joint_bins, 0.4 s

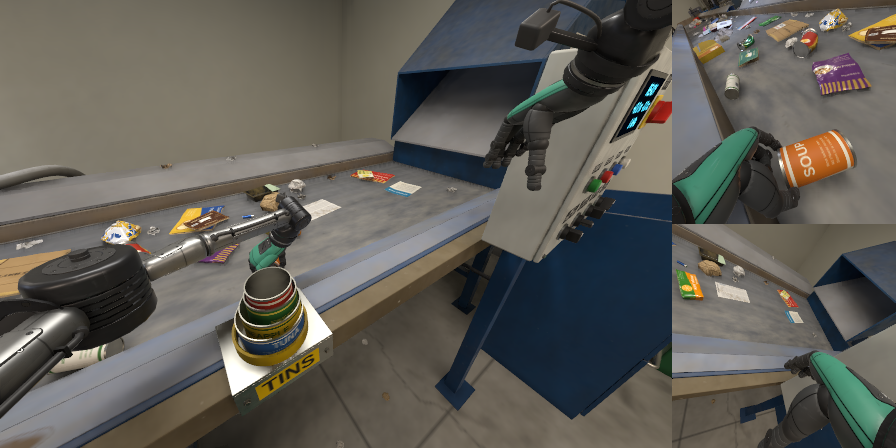R joints 111 56 -68 96 -102 94 -144, 536 -263 389, 0 0 -100, 100 0 0, 96, tips 15 -12 123, 21 106 124, 4 106 125, -13 107 122, -28 104 102. L joints 87 22 -87 59 57 -103 153, 634 222 69, 30 -5 -95, 36 -92 16, 33, tips 15 -20 124, 15 -91 126, 6 -44 64, -10 -41 57, -22 -41 52. Torso joints 255. Base. Camera 145 6 503, 87 6 -50, 6 -100 -1

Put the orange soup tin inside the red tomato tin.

129 128 128 127 128 129 128 255 128 128 128 128 128 128 128 128 128 128 128 128 128 128 128 164 134 136 139 147 95 90 48 128 128 128 128 128 128 128 128 128 128 128 128 128 128 128 127 128 128 128
